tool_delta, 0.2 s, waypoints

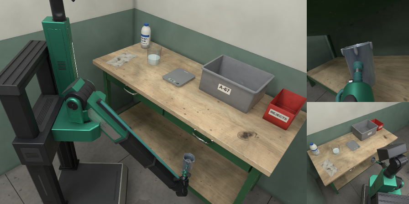R 334 1390 1024, 26 -21 94, 96 0 -27, 0. Camera 1848, 4 62 78, 100 -6 0

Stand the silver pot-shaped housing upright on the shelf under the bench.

R455533513497501500500
